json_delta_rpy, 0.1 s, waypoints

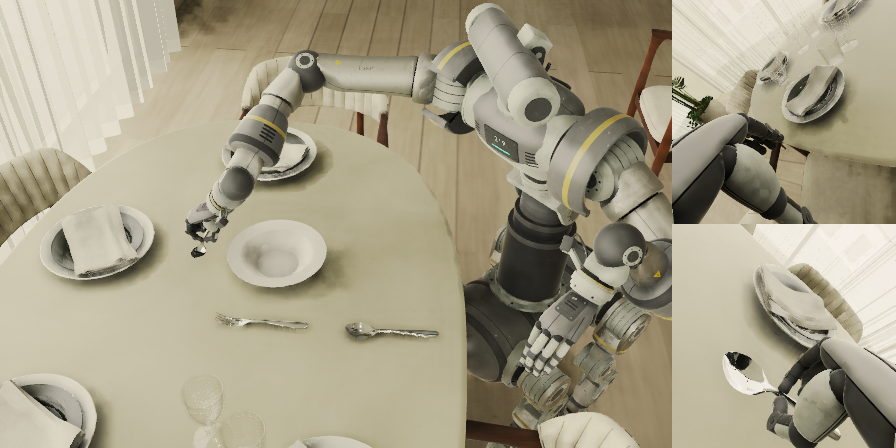R 731 -410 819, -1 0 -100, 60 -80 -1, 0, tips 14 29 91, 16 44 92, 5 37 54, -8 36 49, -18 34 44. L 500 357 1013, 0 0 -100, -100 0 0, 81, tips 13 10 103, 18 -89 104, 3 -90 105, -11 -90 102, -24 -88 86. Camera 1192 727 1885, -45 -61 -65, -80 60 -1

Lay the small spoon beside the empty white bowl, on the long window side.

{"right": {"position": {"x": 5.0, "y": -13.2, "z": -36.2}, "rotation": {"roll": 0.0, "pitch": -0.4, "yaw": 1.1}, "thumb": {"thumb_x": 2.0, "thumb_y": 4.0, "thumb_z": -2.0}, "index": {"index_x": 0.7, "index_y": -4.3, "index_z": -2.4}, "middle": {"middle_x": 0.0, "middle_y": 0.0, "middle_z": 0.4}, "ring": {"ring_x": -0.2, "ring_y": -0.3, "ring_z": 0.3}, "little": {"little_x": 0.3, "little_y": 0.2, "little_z": 0.3}}, "left": {"position": {"x": 0.1, "y": 1.0, "z": -0.8}, "rotation": {"roll": 0.0, "pitch": 0.2, "yaw": -0.1}}}
